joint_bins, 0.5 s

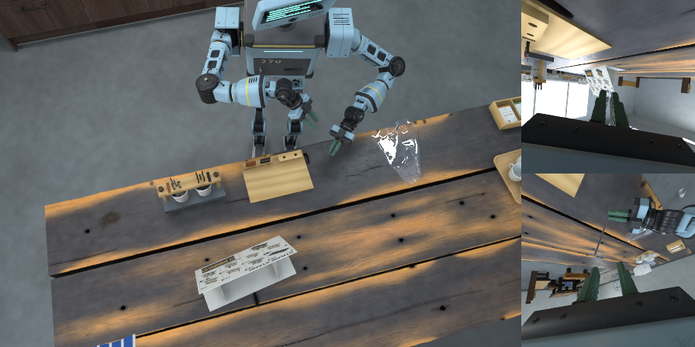R joints 116 15 -81 101 81 -58 27, 465 127 1163, 30 64 -71, -91 42 0, 32. L joints 22 61 -32 121 18 -19 28, 479 241 912, 79 -49 -36, 56 82 11, 9. Torso joints 471. Base. Camera 1390 -88 2741, -40 0 -92, -1 100 0

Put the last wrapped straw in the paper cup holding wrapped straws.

128 128 128 128 128 128 128 73 91 39 160 134 65 140 124 14 128 128 128 128
